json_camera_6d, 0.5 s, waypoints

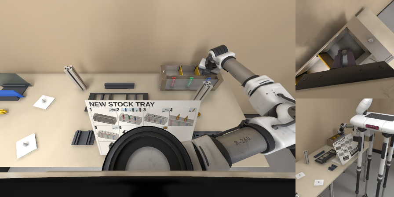R 372 -164 735, 22 18 96, 86 43 -28, 15. Base. Head 0 57. Camera 614, 0 -54 -84
{"arm": {"position": [0.372, -0.164, 0.735], "rotation": [0.466, -0.883, 0.059, 0.857, 0.434, -0.277], "gripper": 0.015}, "base": [0.000, 0.000, 0.000], "head": [0.000, 1.001]}

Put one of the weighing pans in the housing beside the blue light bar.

{"arm": {"position": [0.373, -0.163, 0.736], "rotation": [0.465, -0.883, 0.057, 0.857, 0.434, -0.277], "gripper": 0.030}, "base": [0.000, 0.000, 0.000], "head": [0.001, 1.000]}
